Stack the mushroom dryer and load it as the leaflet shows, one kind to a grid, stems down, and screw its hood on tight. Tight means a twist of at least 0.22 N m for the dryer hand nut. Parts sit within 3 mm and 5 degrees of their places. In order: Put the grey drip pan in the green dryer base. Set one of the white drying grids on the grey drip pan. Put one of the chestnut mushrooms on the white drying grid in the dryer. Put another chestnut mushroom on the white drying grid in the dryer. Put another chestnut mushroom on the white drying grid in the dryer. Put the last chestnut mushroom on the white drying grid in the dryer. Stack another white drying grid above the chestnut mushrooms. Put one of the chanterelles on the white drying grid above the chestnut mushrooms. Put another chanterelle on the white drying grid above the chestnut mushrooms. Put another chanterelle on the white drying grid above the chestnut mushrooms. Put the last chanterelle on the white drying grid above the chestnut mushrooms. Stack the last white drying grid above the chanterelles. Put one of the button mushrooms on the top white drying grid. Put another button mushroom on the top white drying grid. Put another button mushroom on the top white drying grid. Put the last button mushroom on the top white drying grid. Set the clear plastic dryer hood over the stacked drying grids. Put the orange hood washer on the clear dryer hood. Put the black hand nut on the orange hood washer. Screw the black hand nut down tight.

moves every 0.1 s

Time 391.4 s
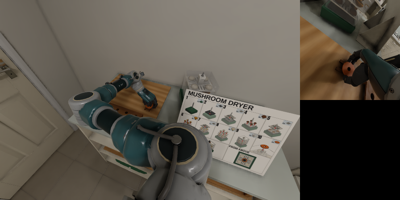C545 R494646387499600500592501461045t515517624i523577625m506578625r490540561l479539555e442576319 E432545

R501480499r500501497l500500498
R501480499
R501485499
R501492498r499501498l500501499
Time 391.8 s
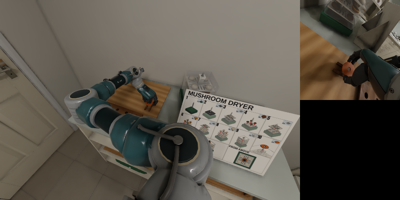C545 R494639387499600500592501462045t515517624i523577625m506577625r490541558l479539553e441573319 E432545

hold
hold
Rm501492499r500502499l500501499
R501499499
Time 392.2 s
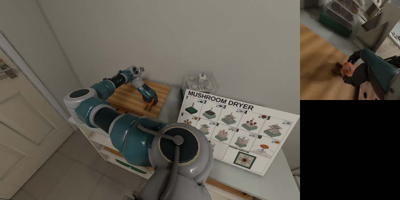C545 R495638387499600500592501461045t515517624i523577625m506577625r490542556l478540551e441573319 E432545

R506494498e501496502
R513488496500499499500e501493504
R525477494500497500500e500489503
R534468492500495500500e501487505
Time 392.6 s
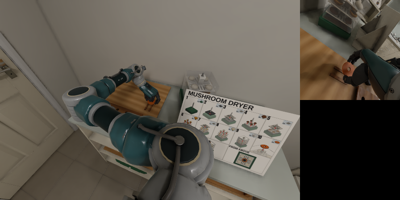C545 R498635386500600500593500462045t515517624i524577625m507578626r490543556l478541551e440570319 E432545

R540461492500494500500e502481507
R541459493500492500500e503479508
R540457494500491500500e505477510
R538455494500490499500
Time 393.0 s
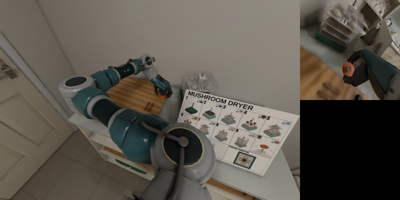C545 R515617384499600500596501473045t515517624i524577625m507578626r490543556l478541551e441562322 E432545

R537454494500489499500
R537454495500487499500e510468511
R539455496500486500500e513466513
R542458498501486500500e517467515
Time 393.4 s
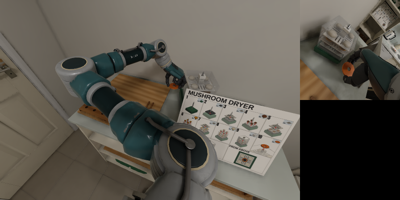C545 R531598383500600500600500491045t515517624i524577625m507578626r490543556l478541551e445548327 E432545

R547465501501487500500e524470520
R551474504500488499500e532472524
R554481508500490499500e539476527
R555485510500492499500e543479527
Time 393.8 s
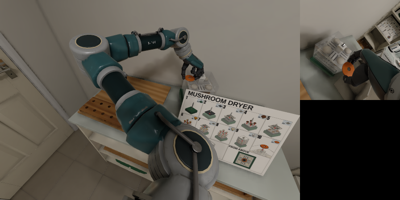C545 R551587385500600500600500508045t515517624i524577625m507577626r490543556l478541551e457536336 E432545

R555489510501494500500
R551493510501494500500
R538498508501495500500
R524501505501496499500
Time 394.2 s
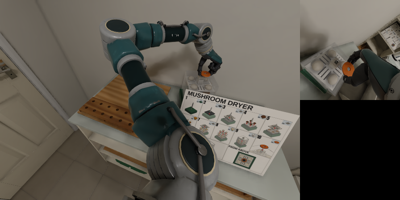C545 R569584389500600500599500515045t515517624i524577625m507577626r490543556l478541551e473530344 E432545

R511501502
hold
hold
R500500498500500500500
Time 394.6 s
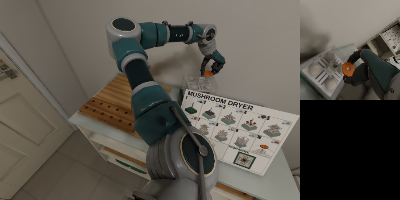C545 R573585390500600500598499518045t515517624i524577625m507577626r490543556l478541551e476530345 E432545

R500500499
R499501504
R498501510
R497503517
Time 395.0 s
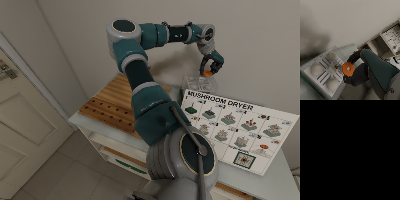C545 R572585392500600500598500518045t515517624i524577625m507577626r490543556l478541551e476531346 E432545

R496503521500499501500e509508506
R497504518e509506505
R498505510e506506504
R499508503i500494500m499492498l500501500e504505503
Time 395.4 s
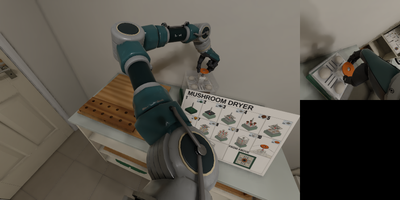C545 R571586399500600500598500519045t515517624i524577625m507577626r490543556l478541551e478534347 E432545

R500510500
R500511499
R501511498
R500510498
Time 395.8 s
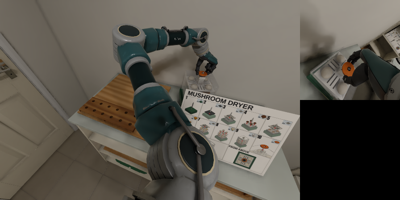C545 R571591400499600500598501519045t515517624i524577626m506577625r490543556l478542551e478535348 E432545

R500508498t500511498i499496499m500494498
Rt500504500i500499500m500498500
Rt500499500i500501500m500501500
Rt500499500i500501500m500501500
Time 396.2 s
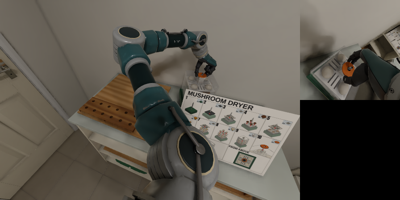C545 R571594400500600500598500519047t514516624i524578626m506578626r490543556l478542551e478536348 E432545

Rt500498500i500502500m500502500
Rt500498500i500502500m500502500
Rt500495500i500506500m500505500r500499501l500499501
Rt500492500i500508500m500508500r500499502
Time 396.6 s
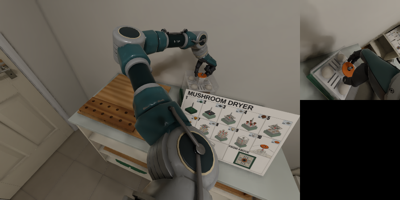C545 R571594400500600500598500519053t514513624i524581626m506581626r490543556l478542551e478536348 E432545

Rm500506500r500498506l501498505
Rr500499504l501499503
Rt501498500r500498506l501499506
Rr500499505
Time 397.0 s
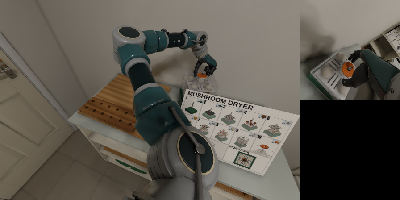C545 R571594400500600500598500519066t515507624i524587626m506587626r490541562l478540556e478536348 E432545

Rl501499504
Rr500500502
Rl500500501
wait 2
R501493498
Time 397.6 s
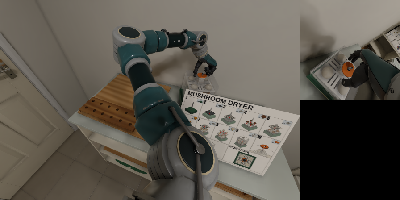C545 R571593400500600500598500519066t515506624i524587626m506587626r490540566l478539560e478536348 E432545

R501486498
R501476498
R500471496500498500500
R500476490500491500500e501479494
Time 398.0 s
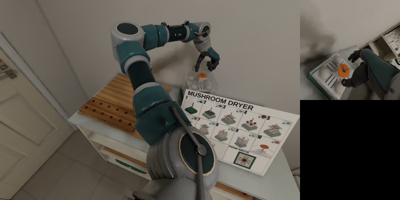C545 R571585400500600500598500520066t515506624i524587626m506587626r490540566l478539560e478533347 E432545

R499486484500484500500e500469489
R497493480500481500500
R494496479500481500500
R489498479500482500500
